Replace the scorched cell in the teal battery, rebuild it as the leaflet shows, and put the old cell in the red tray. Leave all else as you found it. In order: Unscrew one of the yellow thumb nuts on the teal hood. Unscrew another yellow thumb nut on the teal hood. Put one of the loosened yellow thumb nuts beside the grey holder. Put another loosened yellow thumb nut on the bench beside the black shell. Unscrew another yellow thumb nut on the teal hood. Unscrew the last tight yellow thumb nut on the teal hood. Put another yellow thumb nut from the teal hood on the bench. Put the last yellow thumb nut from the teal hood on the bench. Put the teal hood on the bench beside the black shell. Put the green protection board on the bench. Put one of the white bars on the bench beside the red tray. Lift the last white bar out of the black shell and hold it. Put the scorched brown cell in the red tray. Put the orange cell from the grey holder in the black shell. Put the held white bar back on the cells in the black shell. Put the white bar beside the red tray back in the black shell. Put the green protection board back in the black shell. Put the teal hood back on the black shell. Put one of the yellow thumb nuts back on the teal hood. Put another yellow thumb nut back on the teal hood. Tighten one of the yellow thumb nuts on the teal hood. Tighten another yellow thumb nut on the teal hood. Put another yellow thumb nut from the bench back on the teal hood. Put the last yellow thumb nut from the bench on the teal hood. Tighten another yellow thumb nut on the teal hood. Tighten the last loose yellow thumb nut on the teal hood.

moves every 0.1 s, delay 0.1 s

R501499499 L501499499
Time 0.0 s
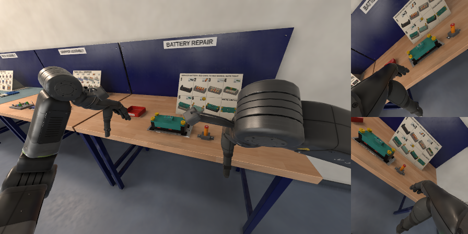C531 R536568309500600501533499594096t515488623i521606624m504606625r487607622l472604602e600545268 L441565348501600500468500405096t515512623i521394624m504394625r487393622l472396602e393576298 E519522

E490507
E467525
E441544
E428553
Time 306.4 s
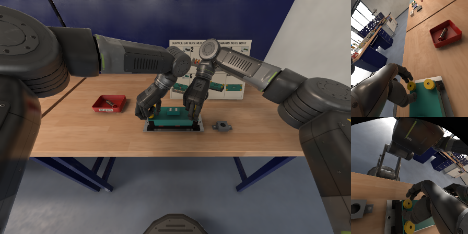C545 R522580335499600499450499413034t515522625i524571625m506571625r490540566l479539559e580541300 L476582336499600501592500539034t515478624i524429626m506429625r490459566l479461560e443514296 E500536

Rt500506500i500495500m500496500 Lt500495500i500506500
Rt500505500i500494500m500496500 L499498499t500495500i500506500m500505500
Rt500502500i500495500m500496500 Lt500496500i500501500m500505500
Rt500500499i500494500m500496501 Lt500496500m500505500
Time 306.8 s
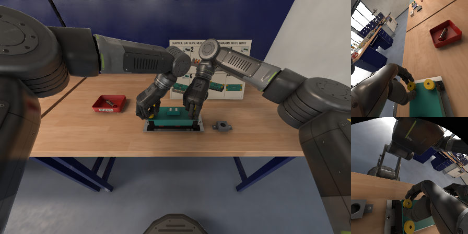C545 R521580335499600499450499413022t515528625i524564626m506566625r490540566l479539559e579541300 L475582336499600501592500538021t515472625i524436626m506435625r490459566l479461560e443514296 E500536

Ri500499499m500496500 Lt500499500i500502499m501500500
R500499500500504500500t500503499i500498499m500500499 L500499499500503500500t500492497i499508498m500503498l500500499
R500500500500523499500t501512498i499495498m500497498r500500499l500501499 L500499499500523500500t501485495i499511497m500506497r500500497l501500497
R500500500500544499500t501519495i498490497m500494497r500500497l501500497e540500485 L499499499500544499500t501485495m499507497
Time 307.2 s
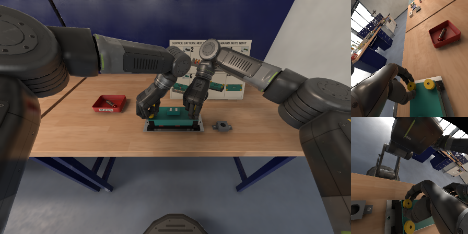C545 R521580335499600499445499416021t515528624i524564625m506564625r490540566l479539559e580541300 L476582336499600501594500533019t515471624i524437625m506437625r490459566l479461559e443514296 E500536

R501499499500555500500m500492497l501501497 L500498499500554500500t501485496e477484489
R500498499500557501500t502518495i498489497m499491497r500500497 L500498499500556500500t502483495i498509497m500507497r500500497l501500497
R500498500501556501500t503519494i498488497m499490496r500500497l501501498e542489473 L500499499500555500500t502481494i498510497m500508497e465490487
R499498499501555501500t504520494m499489496l500500498 L499499499500555500500t502480493i497512496m500509496r500500497
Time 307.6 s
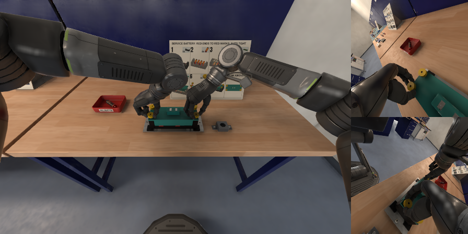C545 R521580336500600499402500479018t514530624i524562625m506564625r490540563l479540556e597540293 L476583336500600501590500457017t515470624i524438625m506437625r490459562l479461556e434509292 E500536

R499498499501550501500t504520493r500500497l500500498e524473475 L499499499500549500500r500500497l500500498
R499498499501545501500i498489496r500500497l500500498 L499499499500544500500l500500498
R500498499500541500500e503468485 L499499499500541499500m500508497r500499497e463507488
R500499499500540500500r500501497l500501498 L499499499500539499500l500499498
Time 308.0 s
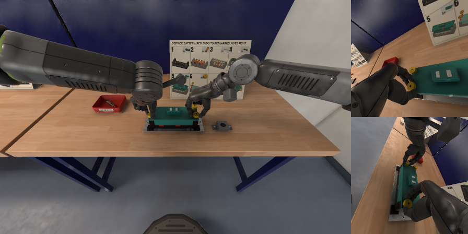C545 R522580337499600501412499548017t515530624i524562626m506563625r490540559l479540554e608530282 L476582336500600500541500409017t515469624i524437625m506438624r491460559l479461553e417508287 E500536

R500498499500539500500 L499498499500539500500
R499498499500540500500e483468496 L499499499500540500500e467516488
R499499499500541500500r500501499l500501499e475467500 L500499499500540500500r499499499l500499499
R499499499501542500500 L500498498500541499500
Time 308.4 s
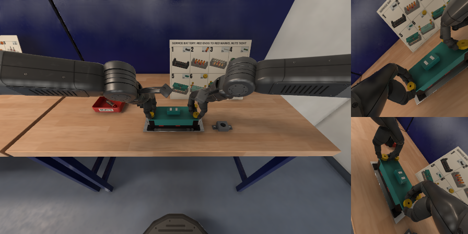C545 R523580337500600501452499588017t515530624i524562625m506563625r490541557l478541552e605516279 L477582336501600500484500401017t516469624i524437625m506438625r491459557l479460551e402513282 E500536

R500499499500543500500e466476507 L500499499500542499500
R500499499500541500500r499501499 L500499499500540499500
R500499499500540500500 L500499500501539500500
R500499499500541500500e460488511 L501499500501541500500
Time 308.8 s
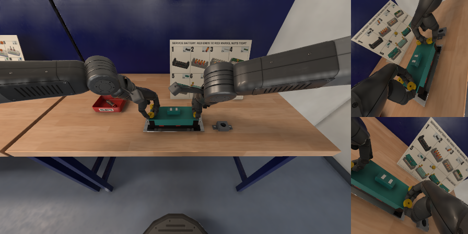C545 R524580337500600501510499599017t514530624i524562625m506563625r490542556l478542551e592506281 L477582335501600499432500427017t515469624i524437625m506438625r490458556l478459551e393522279 E500536

R500499499500542500500 L500499499500542500500
R500499499500543500500 L500499499500543500500
R500500499500547500500t504518494m500491496r500501500e457500511 L501499499500547501500
R501500499499551500500t504520493 L501499499500552501500
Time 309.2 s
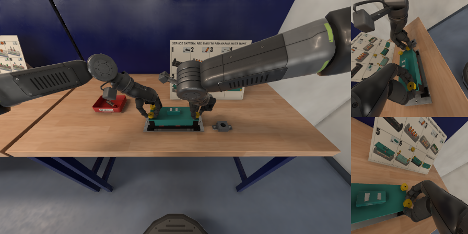C545 R524580336501600501567499575017t514530624i524562625m506563625r490542556l478542551e576503286 L477582335500600499402500480017t516469624i524437625m506438625r490458556l478459551e392533283 E500536

R501499499499554500500e459509512 L501499498500555500500
R501500499500557500500 L501500498500558500500
R501499498500557500500m500491496 L501500498500558500500e549505527
R501499499500555500500 L501500499500556500500
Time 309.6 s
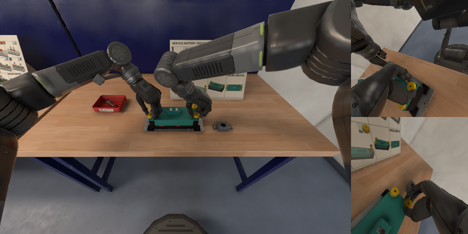C545 R524580335502600501600498504017t515531624i524562625m506563625r490543556l478542551e559506291 L476582335500600499417500556017t516469624i524437625m506438625r490458556l478459551e406540294 E500536

R501499499500538500500 L501499499500539501500
R500499499500515500500 L501499498500516501500
Rt504518494 L500499498t500480493r500499499l500499500
Rt504513496i498491497m500493497l500500499 L500499498501500501500
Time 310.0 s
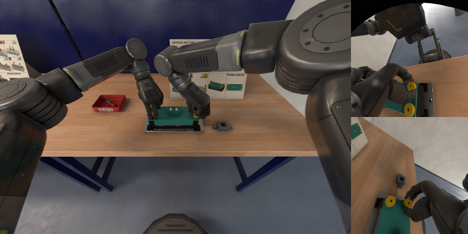C545 R523580334502600499592498461017t515531624i524562625m506563625r490543556l478542551e553512294 L476582335500600499450501587017t516470624i524438625m506438625r490458556l478459551e420541300 E500536

Rt503511497i498492498m500494498 Lt500483494i499509497m500507497r500499500
Rt501505499i499497499m500498499l501500500 Lt500493498i500504499m500503499
R500500499t499500500i500501500m500501500l500500501 L500499499t501500500i500499500m500499500r500501500l500501500
Rt499499500m500501500 Lt501501500i499498500r500501500
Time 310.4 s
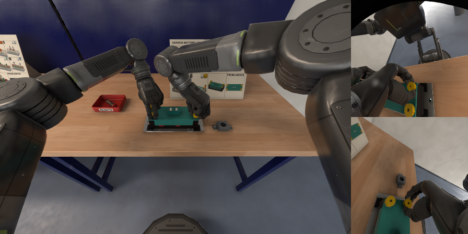C545 R523580334502600499592498461019t515529624i524563626m506564625r490543556l478542551e553512294 L476582335499600499450500587019t515471624i524437625m506437625r490457556l478458551e420541300 E500536

R501500499500499500500t500499500i500501500m500502500 L500500500500499500500t501501500i499498500m500498500
R501499498500482500500t500498500i500502500m500502500e503492495 L500500500500481500500t500502500i500498500m500498500e485499494
R501499498500460501500t500496500i500505500m500505500 L500500499500459500500t500504500i500495500m500495500r500500501
R501498498500446500500t500493500i500507500m500506500r500499502l500500502 L499498498501446500500t500506500i500493500m500494500r500500503l501500501e452495477
R501498499500444500500m500504500r500497504l501498505 L500498498501444500500r500501504l501501505
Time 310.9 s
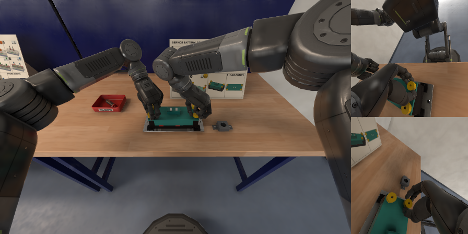C545 R524580334501600500599499489025t515527624i524566626m506567625r490543556l478542551e555508292 L476583335499600499428500569024t516473624i524433626m506434625r490458556l478459551e412540297 E500536

R501498499500444500500t500497500r500498507l501499503e540495493 L501498499500443500500t500502500i500497500r500501507l501501504
R501499499500446500500r500499504l501498505 L502499499500444499500m500499500l501502504
R502499500501449501500t500501500m501500500r500500502l501499504 L502498499501448499500i500501500r500501504l500501505e473475472
R501498500501454501500r500500502 L501498498501453499500r500500502
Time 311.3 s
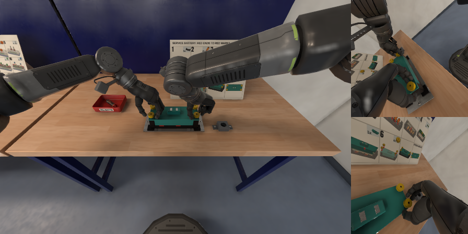C545 R524580336501600500577499564035t515522624i524572626m506571625r490541562l478540556e571505289 L477583335499600498400499496034t516477624i524428626m506430625r490459563l479460555e396536287 E500536

R501499498500458500500 L500498498501457499500r500500502e494468482
R501500499500460500500r500500502 L500499499500459499500
R501499500500460500500r500500502e539512489 L500498499500460500500
R501499499500460501500 L501499499500460500500e513477499
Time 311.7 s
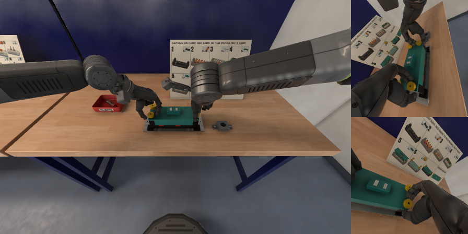C545 R523580336501600501522499597034t515523624i524572626m507571625r490540564l479539559e588508285 L477583335501600499423500436033t516477624i524429626m506429625r490460565l478461559e392523279 E500536

R501499499500459501500 L501499499501458500500e515487506
R501499500500458500500 L500499500500456500500
R501499500500458500500m500502501 L500499500500456500500
R501499500500459501500 L500499500500458500500m500498501
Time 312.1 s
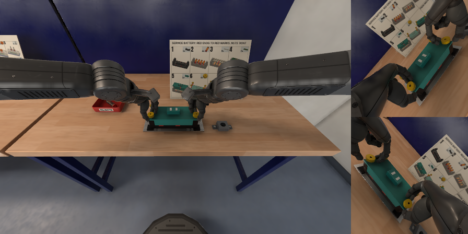C545 R523580337500600501463499593033t515523624i524572626m507571625r490540566l479539559e602515280 L477582336501600500473500404033t516477624i524429626m506430624r490459566l478461559e398516280 E500536

R500499499500459501500 L501499500500460500500e537484514
R500499499500460500500 L501498499500461500500
R500499499500460500500 L500499499500460500500
R500500499500460500500 L500500499499459500500e540493513
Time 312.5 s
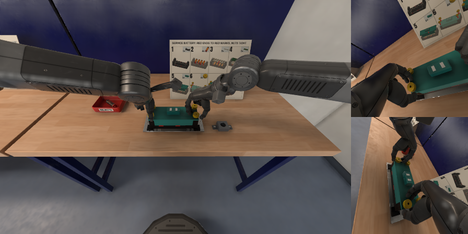C545 R522580337499600501417499556034t515523624i524572626m507572626r490540566l479539559e608526281 L476582336501600501532500405034t516477624i524429626m506429625r490459566l478461559e412510285 E500536

R499499499500455500500 L500500499499454500500
R499499499500449500500 L500499499500449501500
R499499500500444500500e464517528 L500499498500445500500e542506514
R499500500500444500500 L500499498499445500500
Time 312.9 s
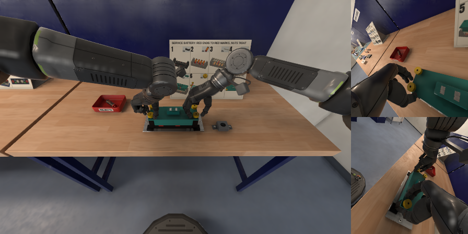C545 R521580336499600500400499494034t515523624i524572626m506572626r490540566l479539559e603537289 L476582337501600501584500445034t516477624i524429626m506429625r490459566l478461559e428508291 E500536

R498499498501442500500e449504526 L500499498499443500500
R499500498501443499500 L500499499500444500500
R499498498500460499500 L499499499500461500500
R499499498500482498500 L499500499500482500500
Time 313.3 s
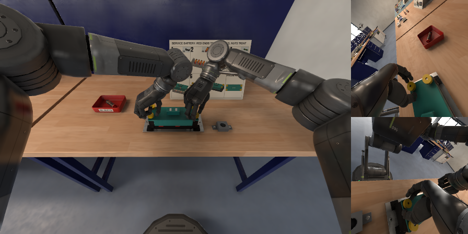C545 R521580335498600500437498423034t515523624i524572626m506572626r490540566l479539559e584540299 L476583336500600501597500524034t516477624i524429626m506429625r490459566l478461559e441514296 E500536

hold
hold
R500499499500500499500
hold
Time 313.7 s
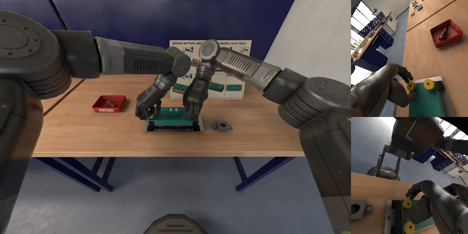C545 R521580335499600499450499414034t515523624i524572626m506572626r490540566l479539559e579541300 L476583336499600501592500539034t516477624i524429626m506429625r490459566l478461559e443515297 E500536

Rt500504500i500495500m500495500 Lt499497500i500505500m500504500
R500499499t500505500i500493500m500494500 Lt499496500i500506500m500505500
R501499499 Li500506500m500505500
Rt500504500i500493499m500494499 Lt500496500i500506500m500505500
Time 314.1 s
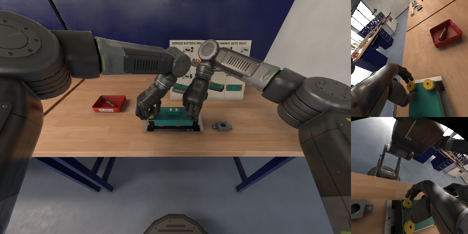C545 R521580335500600499450499414028t515525624i524568626m506568626r490540566l479539559e579541301 L476583336499600501592500539028t515475624i524433626m506431625r490459566l478461559e443516297 E500536

Rt500504500i500493499m500494499 L499499498t500496500i500506500m500505500
Ri500496500 Li500501500m500505500
Rt500504499i499497499m500498499 Lt500501500m500506500
Rt501513496i498494498m499495497r500500498l500500498 Lt500498500i499504499m500501500
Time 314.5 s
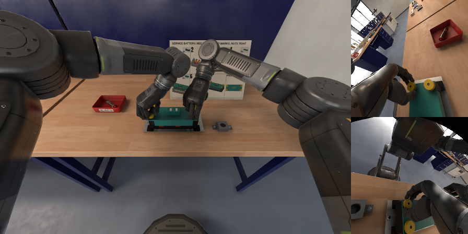C545 R522580335500600499450499414020t515528625i525563626m507564626r490540566l479539559e579541301 L475583336499600501592500539021t515472624i524436626m506437626r490459566l478461559e443515297 E500536

R500500499500507500500t502520493i498490496m499491496r500500497 L500499499500507500500t501490498i499509498m500504498r500500499l501500499
R500500499500527500500t502520493m499490496l501500497e526500492 L500499499500528500500t501483495i498512497m499507496r500500497l501499497e493489495
R500499499501547500500t502520493i498489496m500489496r500500497 L500499499500547500500t502482495m499508496
R501499499501556500500r500500497l501501498e550495477 L500499499500556500500t501481494i498511496m499508496r500500497
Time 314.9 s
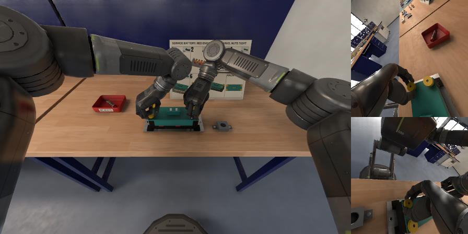C545 R522580335500600499429499429017t515530624i524562625m506564625r490540563l479539557e584540299 L475583336500600501599500513018t515471624i524438626m506438625r490459564l479461558e441513295 E500536

R501499500500557501500t502519494l501500498 L500499499500556500500t501480493i498513495m500509496r500500497l500500498
R500499500500556501500r500500497l500500498e540487472 L500499499500555500500l500500498e464491487
R500499500501554501500 L499499499500553500500r500500497l500500498
R501498500501548500500r500501497l500500498e520471477 L499499499500548500500r500500497l501499498
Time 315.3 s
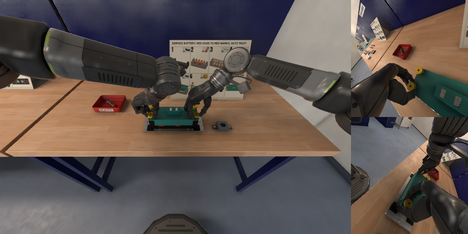C545 R522580336499600500400499503017t515530624i524562625m507564625r490540560l479539554e603537289 L476583336500600501577500437017t516470624i524438626m506439625r490460561l479460555e429508291 E500536

R501498500500544500500 L499499499500543499500
R501499501500542500500 L499499499500541499500r500499497l500499498e462506486
R501499500501540500500i498489497r500501498l500501499 L499499498500539500500
R501499500501538500500 L500499499500537500500
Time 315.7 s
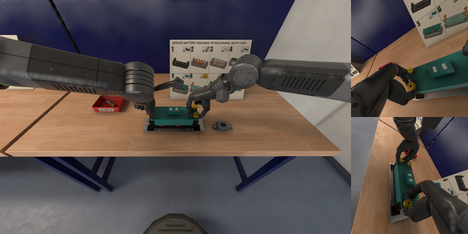C545 R522580337499600500422499562017t516530624i524562625m507564625r490541557l479540553e608525280 L477583336501600500524500403017t516470624i524438626m506439625r490459558l479459553e412510286 E500536

R501499500501539500500 L500499499500538499500t500481494r499499499l500499499
R501499500500541499500t501519494r499502499l500501499e483490508 L499499499500541499500e468519487
R501500500500544499500e481502516 L499499499500543500500
R501500500501543500500 L500499499500541500500
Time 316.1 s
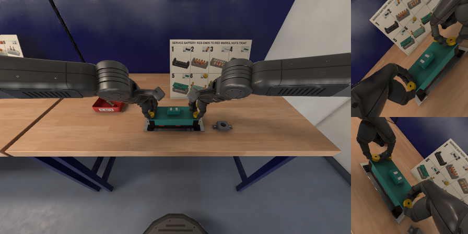C545 R523580337500600501469499595017t516530624i524562625m507563625r490542556l478541551e603515280 L477582336501600500466500406017t516470624i524438626m506438625r490458556l478458551e399516280 E500536

R501499499501541500500 L500498499499540499500
R502499499500540499500 L499498499499539499500
R502499499499540500500 L499499499500540500500
R501499499499541500500e460490512 L499499499500541500500
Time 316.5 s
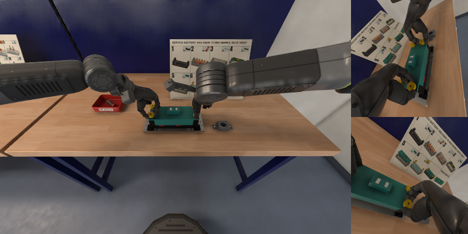C545 R524580336500600502528498596017t516530624i524561625m507563625r490543556l478541551e592513286 L477582335500600500420500440017t515470624i525438626m506438625r490458556l478458551e391525279 E500536

R501500499500543499500 L500499499499543500500
R501500499500548499500e454493510 L500499499499547500500
R501500499500552500500 L500499499499552500500
R501500499500555500500e459507511 L500499499499555500500
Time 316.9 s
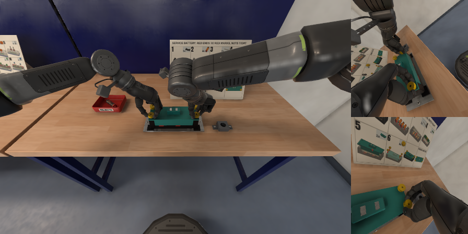C545 R524580336501600501581499558017t515529624i524561625m507563625r490543556l478541551e574510291 L476583335500600500400500502017t515469624i525438626m506438625r490458556l478458551e394536286 E500536

R501500499499556500500 L501499499499557500500
R501500498499556500500e469515510 L500499498499557501500e551504528
R501500498500552500500e473510506 L500499498499553501500t499482494r500499499
R500499498500533500500 L500499498499534501500
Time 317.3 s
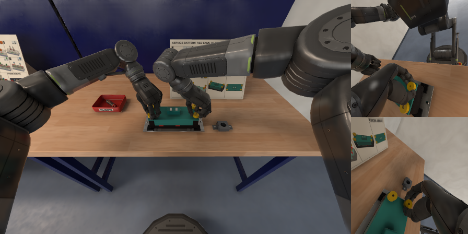C545 R524580335501600499598498480017t514529624i524560625m507563625r490543556l478541551e559514295 L476582335500600500434500575017t515470624i524438625m506438625r490458556l478458551e411541297 E500536

R500500499500512500500
L500499498500502500500
Lt502481493i498512496
hold
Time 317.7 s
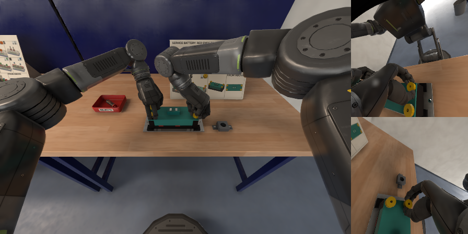C545 R523580335502600499592498461017t514530624i524560625m507563625r490543556l478541551e555515296 L476583335500600499450501587017t513470624i524439625m506438625r490457556l478458551e419540300 E500536

Rt502516495i499494498m499492497 Lt502485495i498508497m500507497
R500499498t501505499i500498499m500497499 Lt501495499i499503499m500502499
Rt500499500i500501500m500501500 Lt500501500i500499500m500499500
Rt500499500i500501500m500501500 Lt500501500i500499500m500499500
R500500499500496500500t500498500i499502500m500502500 L500499499501496501500t500501500i500498500m500498500
R501500499500477500500t500498500i500502500m500502500e505491495 L501499499501477501500t500502500i500498500m500497500
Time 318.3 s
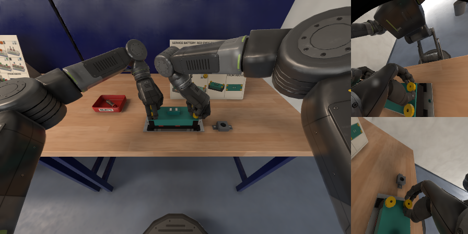C545 R523580334502600499592498461021t514528624i525562625m507565625r490543556l478541551e555515296 L476583335500600499450501587020t513472624i525438625m506437625r490457556l478458551e419540300 E500536

R501499498501456501500t500494500i500507500m500506500r500499501l500499501 L501499499500456500500t500505500i500493500m500493500r500501501l500501501
R500498498501446500500t500493500i500508500m500506500r500499502l501498503 L500498498500446499500t501507500i499491499m500493500r500501502e453498477
R500498498500443500500t500495500r500498506l501498506 L500498498500442499500t502504500i499493500r500500505l500502503
R501499498500444500500t501499500r500499504l500500504e535488489 L501498499501443499500i499497500r500501504l501502506e459488471
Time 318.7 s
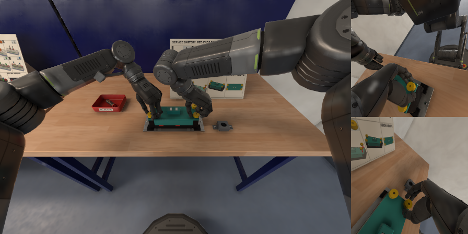C545 R524580335501600500599499513031t514523624i524568625m507570625r490542557l478540552e561509292 L476583334499600499414499550031t513477624i525431625m506431625r490458557l478459552e406540294 E500536

R502499499500446500500r500499507l500500502 L502499500501445499500r500501507
R502498499500451500500t500502500r500499505l500500502 L503498500501449499500i500501500e479474476
R501499499500455500500t500501500e540503489 L502498499500454499500r500501504l500500502
R500499500500458501500 L501497499500458499500r500500502l500500502
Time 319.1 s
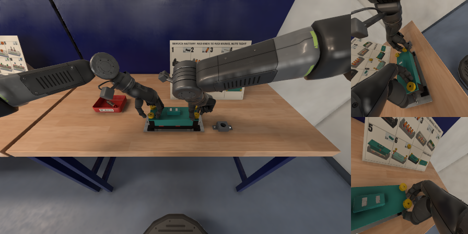C545 R524581336501600501560498580035t515522624i524571625m507572625r490541564l478540556e577507288 L477583335500600499404499473035t515478624i524428625m506429625r490459564l478461558e393533284 E500536

R501499500500460501500r500500501l501500502 L500498499501460499500e504469489
R501499499500461500500 L501499499501460500500r500500501
R502499499500461500500e535514489 L501499499500460500500e514477500
R502500499500459501500 L501499499500458500500e517488508
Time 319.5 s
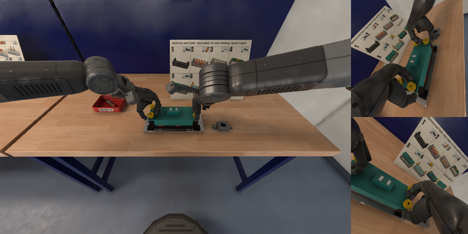C545 R523580337501600501504499600034t515522624i524571625m506571625r490540566l479539559e593511284 L477583336501600500435500424035t515478624i524429625m506429625r490459566l478461560e393520278 E500536

R501500500500457501500 L500499500500456500500
R500500500500458501500 L501499500500457500500
R500499501500460500500 L500500500500459500500e534484514
R500498500500461500500 L500500500500460500500
